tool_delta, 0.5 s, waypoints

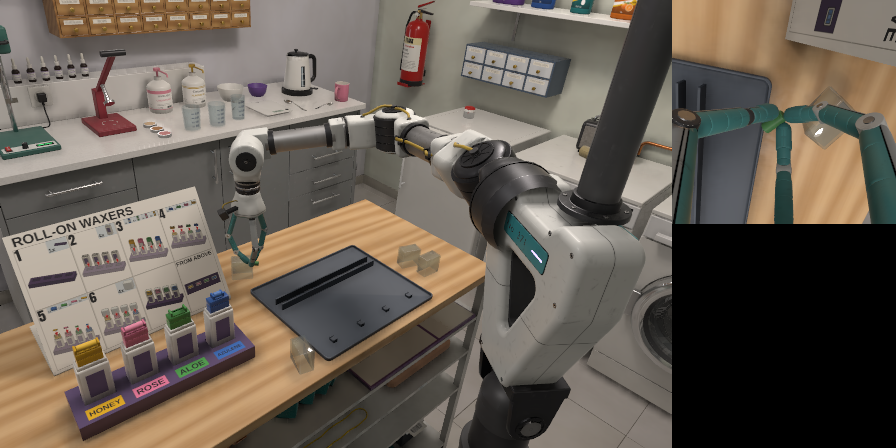R -182 723 1056, 0 100 0, -40 0 92, 7, tips 0 -12 198, 6 4 198, -9 5 199. Base. Camera 811, 3 49 87, 100 -6 0

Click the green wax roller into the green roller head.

R522454435501500482493t500504499i499499499m505494498 B500500500
